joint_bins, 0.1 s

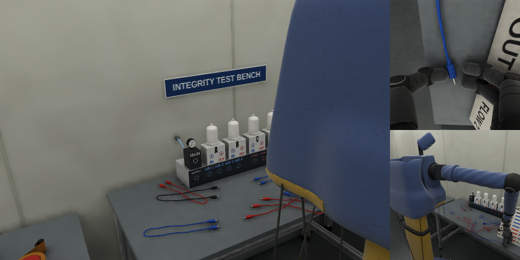R joints 78 93 -129 104 -41 -19 104, 324 -775 8, -2 -14 -99, 99 -13 0, 24, tips 0 -24 159, 15 22 160, -15 23 160. Torso joints 934. Base. Camera -361 719 799, 79 -52 -32, -57 -82 -6

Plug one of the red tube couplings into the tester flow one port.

129 132 132 133 122 126 123 41 128 128 128 128 128 128 128 128 128 128 128 128 128
